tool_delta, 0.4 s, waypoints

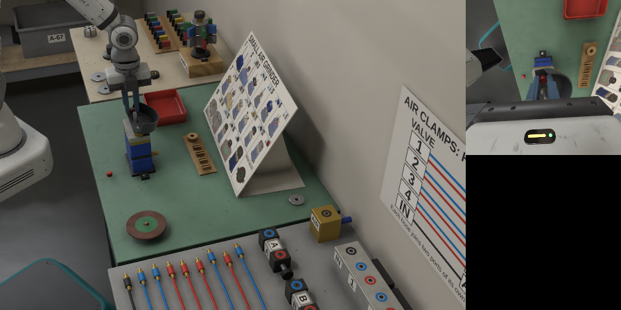R -266 959 1430, 0 100 0, 95 0 32, 14. Base. Camera 1128, 0 62 79, 100 -1 0

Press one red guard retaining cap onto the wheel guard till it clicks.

R500500509500500500486 B500500500
